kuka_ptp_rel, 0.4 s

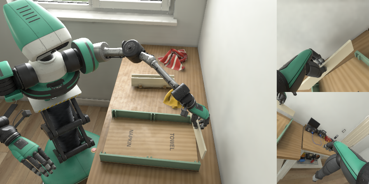R joints 116 81 -95 128 65 -42 37, 539 -205 203, 36 15 -92, 85 36 39, 96, tips 15 -12 123, 21 106 124, 4 106 125, -13 107 122, -28 104 102. L joints -53 145 40 49 96 -57 61, 716 454 140, 1 1 -100, -69 -73 -1, 1, tips 16 -40 124, 20 -57 126, 5 -55 125, -13 -53 121, -27 -51 109. Torso joints 181. Base. Camera 1125 -187 975, -61 44 -66, 58 82 0

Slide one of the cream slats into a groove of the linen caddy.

L: PTP_REL {A1 1.22, A2 -2.41, A3 -0.44, A4 4.14, A5 -1.89, A6 3.83, A7 -1.54}
L: GRIP(0.0)
L: SET_thumb({thumb_x -1.2, thumb_y 0.2, thumb_z 1.0})
